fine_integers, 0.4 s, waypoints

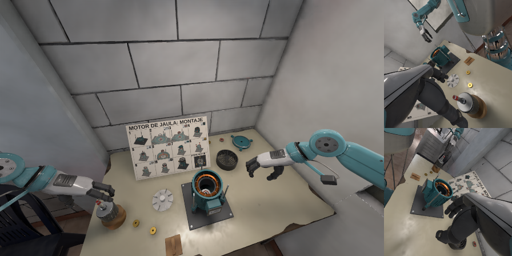R 386 -272 987, 0 -1 -100, 34 94 -1, 45, tips 15 17 124, 21 77 126, 4 77 125. L 324 321 980, 1 2 -100, -18 98 2, 96, tips 15 13 123, 24 -106 124, 6 -106 126. Base. Camera 135 -3 1430, 77 -3 -63, -4 -100 0
38574,-27193,98680,5423,30935,-101,4529,1509,1686,12402,2117,7702,12560,420,7729,12536,32363,32119,97951,-2760,31189,289,9600,1521,1259,12290,2381,-10570,12429,621,-10567,12556,0,0,0

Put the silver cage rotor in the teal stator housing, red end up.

38575,-27194,98681,5422,30935,-102,4510,1494,1700,12402,2103,7743,12540,427,7781,12529,32733,32094,95071,-2760,31190,289,8434,1519,116,12504,2382,-9770,12529,621,-9439,12553,3,-3,-2
